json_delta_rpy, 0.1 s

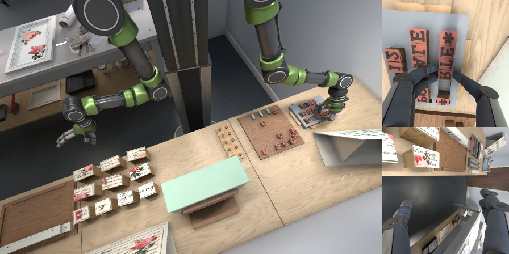R 218 -594 1083, 26 -72 -65, 22 -61 76, 126, tips 0 -75 146, 12 74 147, -12 74 147. L 212 707 893, -5 3 -100, 99 16 -4, 28, tips 0 23 145, 12 -23 147, -12 -22 147. Base. Camera 611 -22 1799, -46 -2 -89, 15 98 -10

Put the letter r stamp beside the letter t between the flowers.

{"left": {"position": {"x": -0.3, "y": -0.1, "z": 4.7}}}
